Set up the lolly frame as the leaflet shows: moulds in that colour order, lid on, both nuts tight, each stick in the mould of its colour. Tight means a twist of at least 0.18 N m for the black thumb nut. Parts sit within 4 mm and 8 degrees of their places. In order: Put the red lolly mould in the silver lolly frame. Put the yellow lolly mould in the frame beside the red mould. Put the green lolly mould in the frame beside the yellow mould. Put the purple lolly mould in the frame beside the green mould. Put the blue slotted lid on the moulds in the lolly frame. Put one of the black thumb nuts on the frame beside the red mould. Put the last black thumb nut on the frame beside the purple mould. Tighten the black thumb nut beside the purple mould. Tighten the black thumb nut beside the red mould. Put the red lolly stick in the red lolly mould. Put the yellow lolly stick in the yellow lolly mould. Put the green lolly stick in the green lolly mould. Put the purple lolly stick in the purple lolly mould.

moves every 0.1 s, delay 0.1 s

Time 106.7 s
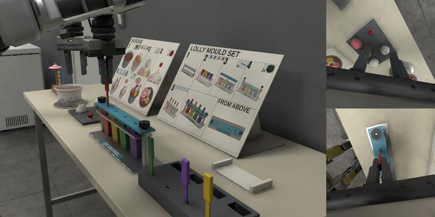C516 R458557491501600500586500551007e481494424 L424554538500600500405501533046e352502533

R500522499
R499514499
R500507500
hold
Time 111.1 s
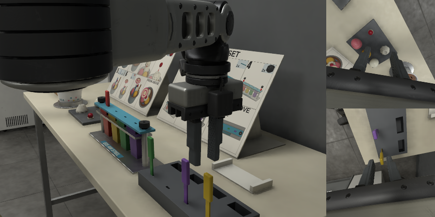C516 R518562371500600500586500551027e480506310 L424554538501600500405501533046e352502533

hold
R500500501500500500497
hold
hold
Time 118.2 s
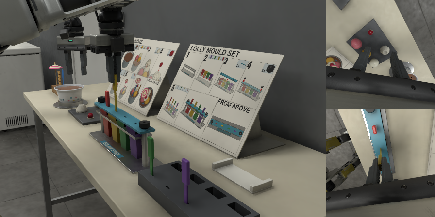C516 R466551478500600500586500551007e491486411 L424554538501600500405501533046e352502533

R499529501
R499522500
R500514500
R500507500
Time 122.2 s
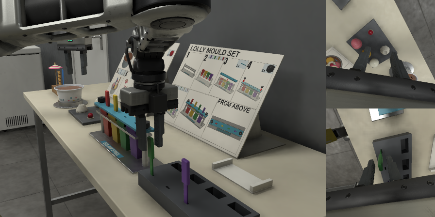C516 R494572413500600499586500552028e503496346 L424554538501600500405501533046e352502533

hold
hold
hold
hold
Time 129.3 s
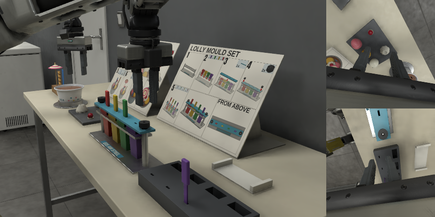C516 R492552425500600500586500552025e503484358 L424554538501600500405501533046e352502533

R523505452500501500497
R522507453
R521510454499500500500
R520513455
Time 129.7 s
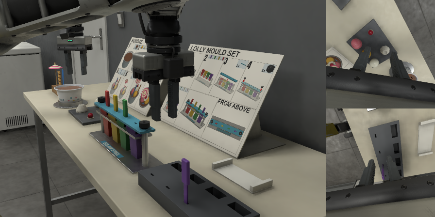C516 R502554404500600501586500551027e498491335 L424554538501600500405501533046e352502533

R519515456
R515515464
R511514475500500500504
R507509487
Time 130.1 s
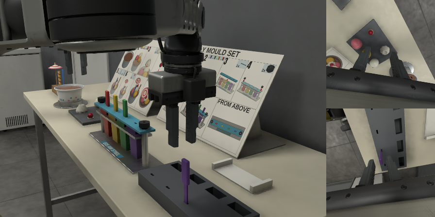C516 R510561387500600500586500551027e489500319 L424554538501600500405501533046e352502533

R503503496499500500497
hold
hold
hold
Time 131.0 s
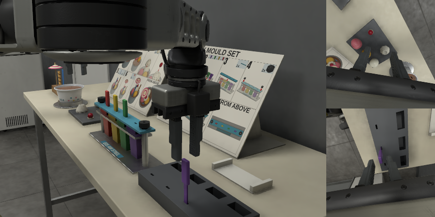C516 R510567385500600499586501551028e487503318 L424554538500600500405501533046e352502533

R500514500501500499500e500499501
R500512500
R500507500
hold
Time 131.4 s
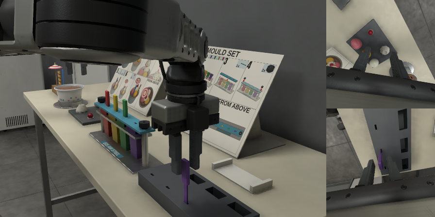C516 R510572385500600500586500552028e487503318 L424554538500600500405501533046e352502533

hold
R500500500500500500472
hold
hold
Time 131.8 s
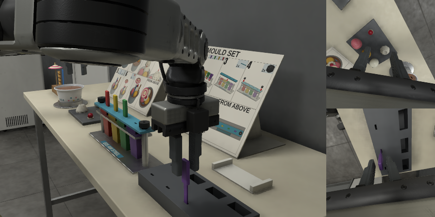C516 R511572385501600500586499552007e487503318 L424554538500600500405501533046e352502533

R499500500
hold
hold
R499487500
R499474501
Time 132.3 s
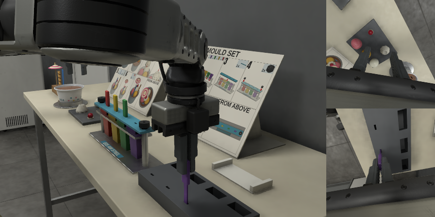C516 R511570385501600500586499552007e487502317 L425554538500600500405501533046e352502533

R498471503
R496474508
R493473520
R488472532
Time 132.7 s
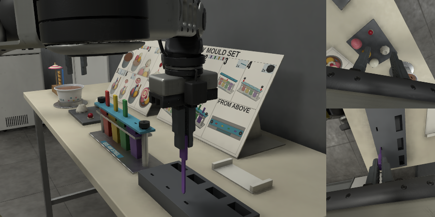C516 R509559388500600500586499551007e487501318 L424554538500600500405501533046e352502533

R484471539e519474531
R482471542
R482473543
R482477544
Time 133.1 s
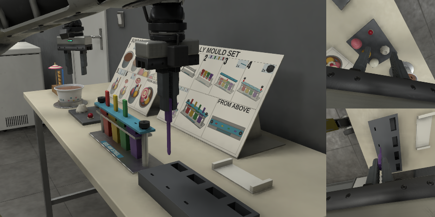C516 R502547405501600500586500551007e495490331 L424554538500600500405501533046e352502533

R482481545
R481484546e507476547
R480488548
R480493549
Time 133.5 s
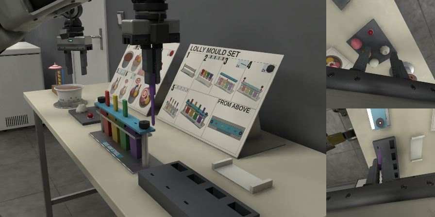C516 R494538425501600500586500551007e500480351 L424554538500600500405500533046e352502533

R480502548
R480509546
R483514537
R489516526
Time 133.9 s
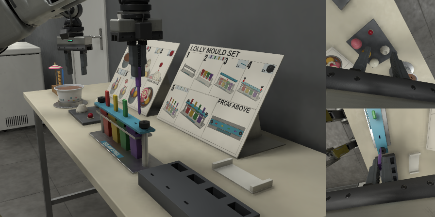C516 R485540445500600500586500552007e501476373 L424554538500600500405500533046e352502533

R495514514e499503516
R499511504e500501505
R500507499
R500504499
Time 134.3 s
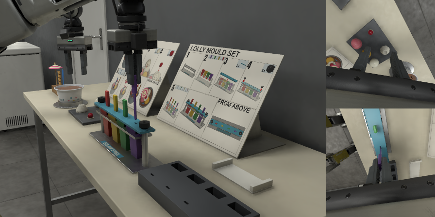C516 R482546451500600500586500551007e500478382 L424554538500600500405501533046e352502533

hold
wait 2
R501501500
R501503500500500501500
R501504500
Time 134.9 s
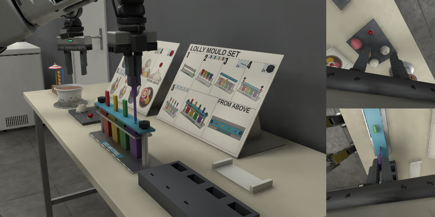C516 R482546450500600500586500552007e500478382 L424554538500600500405501533046e352502533

R501504499
R500505499
R500506500
R500504500
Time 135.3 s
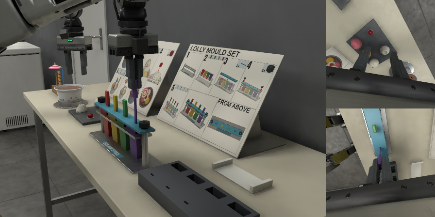C516 R483548450499600500586500551007e501479382 L424554538500600500405501533046e352502533

hold
hold
hold
R500513500
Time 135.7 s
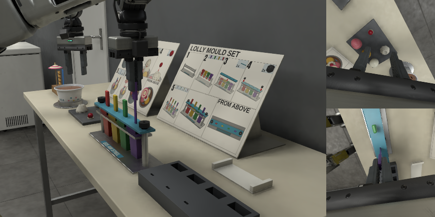C516 R483549450500600500586500551007e501480382 L424554538500600500405501533046e352502533

R500526500
R500531500
R500528500
R499521500
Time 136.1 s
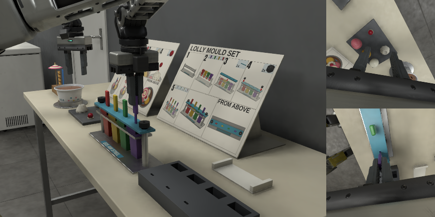C516 R483560450499600500586501551007e502484383 L424554538500600500405501533046e352502533

R499514500
R499507500
hold
hold
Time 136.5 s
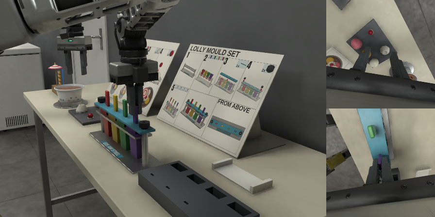C516 R483565450500600500586500551007e503487385 L424554538501600500405501533046e352502533

R500500500
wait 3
R500500500500500500517
hold
hold
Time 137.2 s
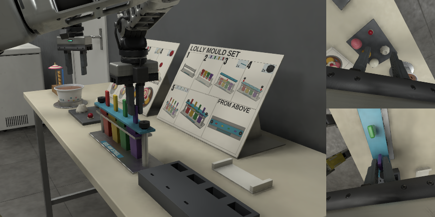C516 R483565450500600500586500551024e503487385 L424554538500600500405501533046e352502533

hold
R500496500
R500486500
R500479499500500500503
R500478496
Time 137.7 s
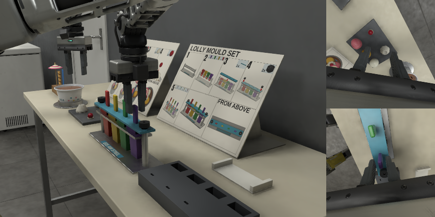C516 R483562450500600500586500551024e503486384 L424554538500600500405501533046e352502533

R499478491500500500515
R497474482
R494469475499500500514
R494468471
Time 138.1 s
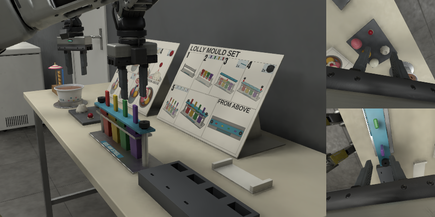C516 R482552446500600500586500551039e502481378 L424554538500600500405501533046e352502533

R495471471500500500507
R496478477
R497486485e496492485
R499493494
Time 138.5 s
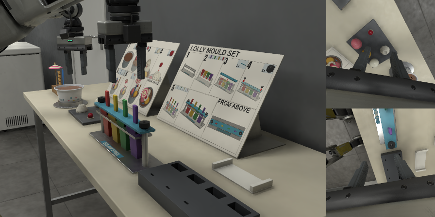C516 R480539434500600501586500552060e501476365 L424554538501600500405501533046e352502533

R500498498
hold
hold
hold
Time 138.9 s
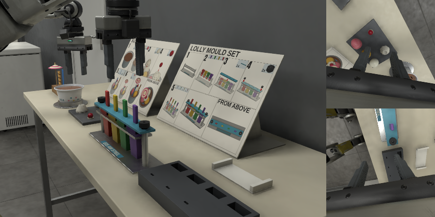C516 R479537432500600500586500551060e500475363 L424554538500600500405501533046e352502533

hold
hold
hold
hold
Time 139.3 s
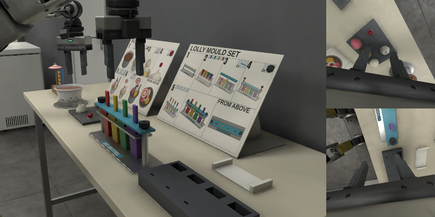C516 R480537432500600500586500551060e500475364 L424554538500600500405501533046e352502533

hold
hold
hold
hold
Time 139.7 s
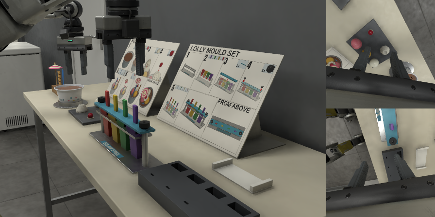C516 R480537432500600500586500551060e500475364 L424554538500600500405501533046e352502533

done
